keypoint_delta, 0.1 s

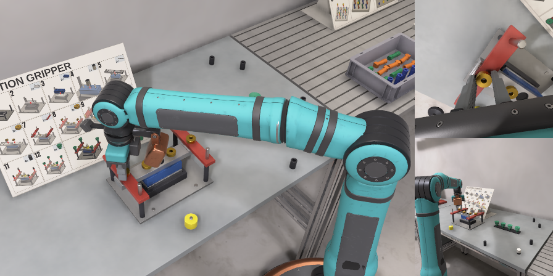R -171 914 768, 0 100 0, 9 0 100, 27. Base. Camera 1031, 3 72 70, 100 -4 0

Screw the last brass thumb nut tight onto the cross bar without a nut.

R500499500501501491501501511
